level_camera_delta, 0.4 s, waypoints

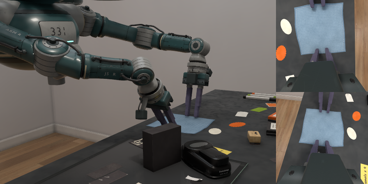R 84 283 889, 35 79 50, 82 1 -58, 22. L 175 285 1017, -15 96 -21, -82 0 58, 22. Camera 300, -1 20 98, 100 3 0

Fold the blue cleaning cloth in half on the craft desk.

R502504502500500500494 L500504498500500500493
